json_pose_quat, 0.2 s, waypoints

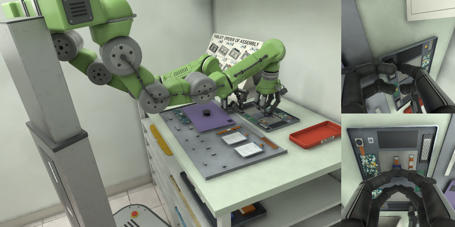R 584 -404 39, 5 9 -99, -93 38 -1, 2, tips 19 -9 147, 18 8 147, -18 5 145, -18 -5 145. L 586 -280 19, 38 -37 -85, 73 -44 52, 0, tips 0 0 147, 18 -11 108, -18 -11 108, -18 11 109. Base. Camera -306 -848 540, 58 68 -45, 72 -68 -12
{"right": {"position": [0.584, -0.404, 0.039], "rotation": [0.046, -0.558, 0.828, 0.023], "gripper": 0.002, "thumb": [0.019, -0.009, 0.147], "index": [0.018, 0.008, 0.147], "middle": [-0.018, 0.005, 0.145], "ring": [-0.018, -0.005, 0.145]}, "left": {"position": [0.586, -0.280, 0.019], "rotation": [0.265, 0.844, 0.459, 0.080], "gripper": 0.000, "thumb": [0.000, 0.000, 0.147], "index": [0.018, -0.011, 0.108], "middle": [-0.018, -0.011, 0.108], "ring": [-0.018, 0.011, 0.109]}, "base": [0.000, 0.000, 0.000]}

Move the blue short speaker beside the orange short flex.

{"right": {"position": [0.583, -0.406, 0.031], "rotation": [0.043, -0.558, 0.828, 0.025], "gripper": 0.000, "thumb": [0.019, 0.009, 0.137], "index": [0.018, -0.016, 0.133], "middle": [-0.018, -0.017, 0.133], "ring": [-0.018, 0.016, 0.133]}, "left": {"position": [0.585, -0.278, 0.001], "rotation": [0.252, 0.847, 0.462, 0.075], "thumb": [0.004, -0.006, 0.145], "index": [0.018, -0.012, 0.108]}}
